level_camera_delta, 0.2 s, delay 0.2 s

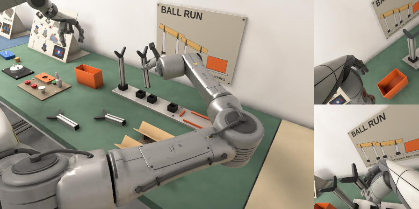R -37 417 861, -70 51 50, 59 1 81, 14, tips 16 34 133, 26 63 135, 7 64 134, -11 46 60. L -388 373 1014, -1 100 0, -59 0 -81, 69, tips 12 -8 134, 25 -94 135, 7 -94 135, -11 -44 71. Base. Camera 1387, 1 58 81, 100 -1 0

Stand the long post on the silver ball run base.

R481511501509500513486t504536484i496481491m498483491r500500500 L500501500500500500499t500500500i500500500m500500500r500500500 B500500500
